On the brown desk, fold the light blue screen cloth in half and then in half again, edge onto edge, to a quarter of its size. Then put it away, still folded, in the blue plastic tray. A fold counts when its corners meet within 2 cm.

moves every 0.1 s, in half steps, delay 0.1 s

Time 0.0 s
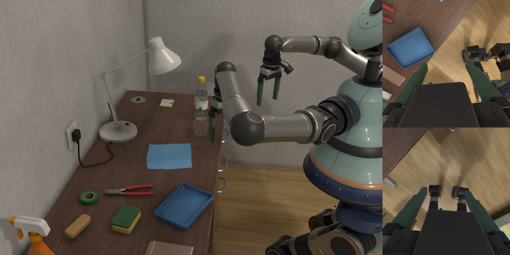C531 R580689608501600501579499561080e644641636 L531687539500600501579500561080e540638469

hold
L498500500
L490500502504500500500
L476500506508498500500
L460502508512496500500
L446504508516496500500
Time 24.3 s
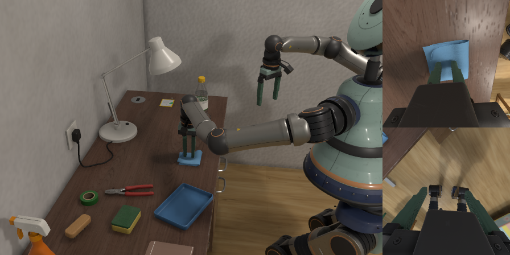C531 R580689608501600501579499561080e644641636 L502738585500600500599500486020e528680519

L502508500500500500500
hold
hold
L506482504
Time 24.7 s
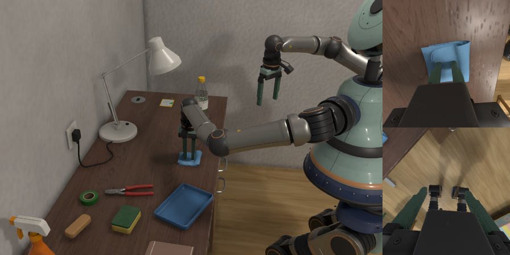C531 R580689608501600501579499561080e644641636 L502741585500600500599500487020e528681518

L512462508
L522462518
L528476526
L520488520
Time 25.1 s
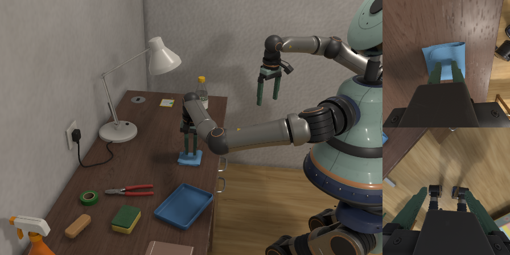C531 R580689608501600501579499561080e644641636 L503736586500600500599500487020e528679519

L508496508
hold
L500500500
L500502500
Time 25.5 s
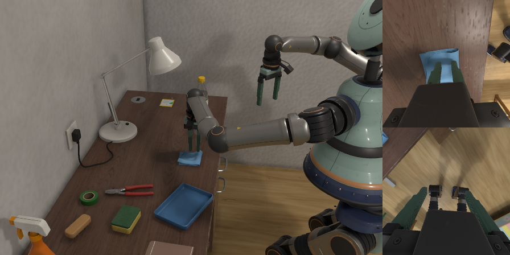C531 R580689608501600501579499561080e644641636 L507733589500600500599500487020e528679521

L500514500
L502526502
L506526502
L510518500
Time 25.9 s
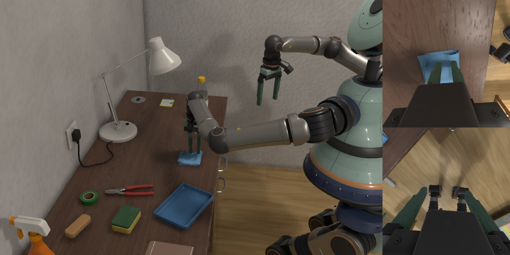C531 R580689608501600501579499561080e644641636 L507737590500600500599500487020e529680521

L514506498
L514496496
L510480498
L504470498
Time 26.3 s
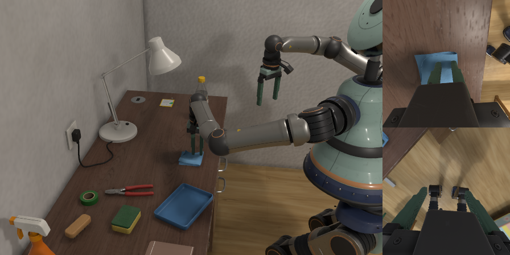C531 R580689608501600501579499561080e644641636 L510738589500600500599500487020e529681520

L500478500
hold
hold
hold
L484504494500500500487
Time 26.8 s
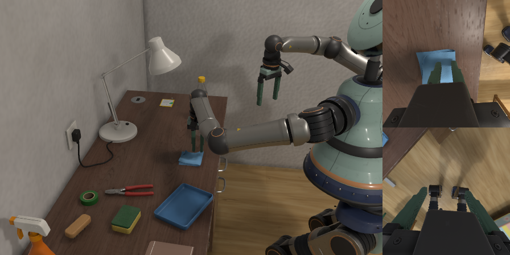C531 R580689608501600501579499561080e644641636 L510734589500600500599500487020e528680520

L468508488500500500486
L464514494
L468518504
L476516514
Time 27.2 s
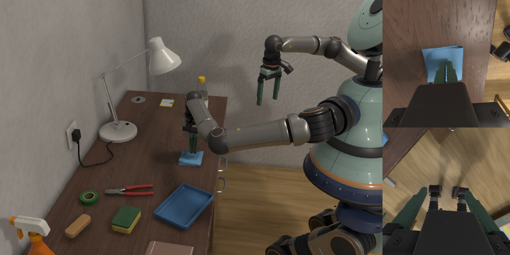C531 R580689608501600501579499561080e644641636 L505736588500600500599500487003e528680520

L482510518
L484504520
L484504520
L486506518
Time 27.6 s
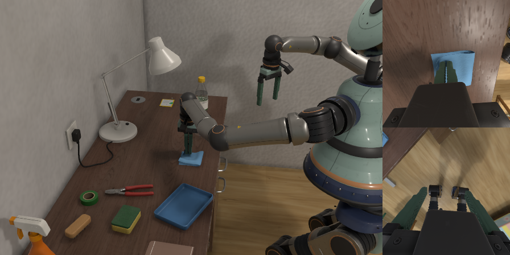C531 R580689608501600501579499561080e644641636 L501738591500600500599500487003e530680526

L488508516
L492512512
L496514508
L498510502
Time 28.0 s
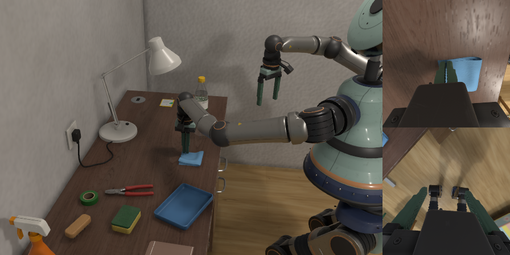C531 R580689608501600501579499561080e644641636 L498740595500600500599500487003e531680531

L498506500500500502497
hold
L500504500500500500506
hold
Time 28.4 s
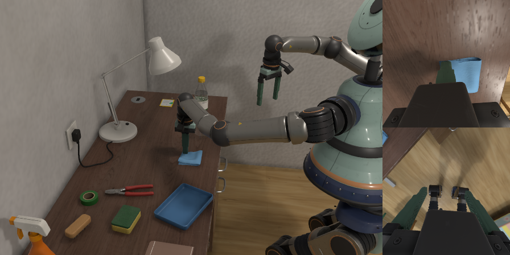C531 R580689608501600501579499561080e644641636 L498741595499600500599501487000e531680532

hold
L500502498
L500490498
L502476496500500500507
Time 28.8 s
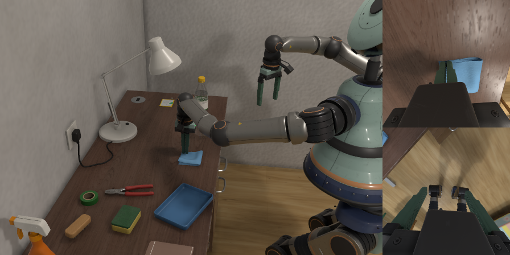C531 R580689608501600501579499561080e644641636 L498740595500600500599500487002e531680532

L502470484
L502472466500500500507
L504480452
L506488446500500498505e486490438
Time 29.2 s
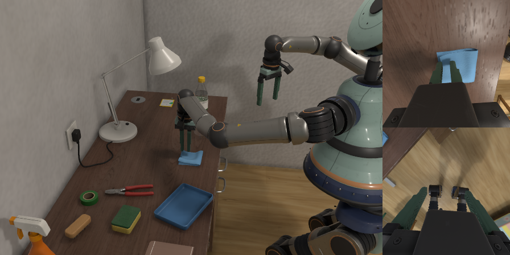C531 R580689608501600501579499561080e644641636 L498734590499600500599501487015e529679527

L506492450e490492444
L504492456
L504496474
hold
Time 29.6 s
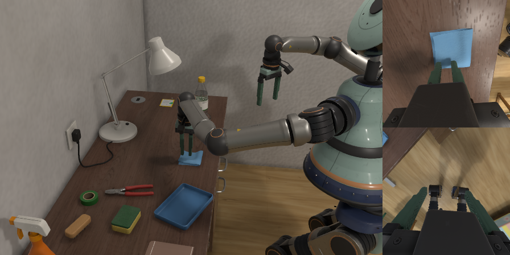C531 R580689608501600501579499561080e644641636 L499733580500600500599500487020e527677515

hold
hold
L500520498
L500538496
L502542496
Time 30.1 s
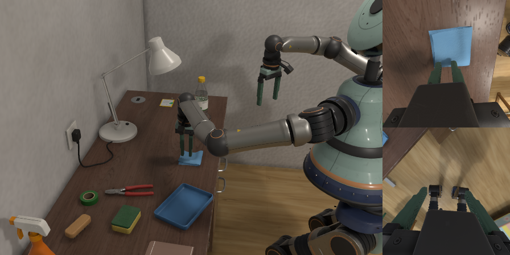C531 R580689608501600501579499561080e644641636 L499734579500600500599500487020e527678514

L502532498
L500516498
hold
hold
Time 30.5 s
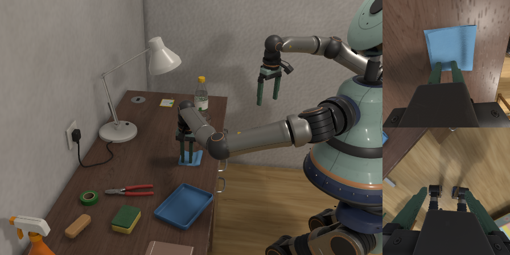C531 R580689608501600501579499561080e644641636 L499741579500600500599500487020e528680513

L518504496
L538504494
L552504494
L558504492
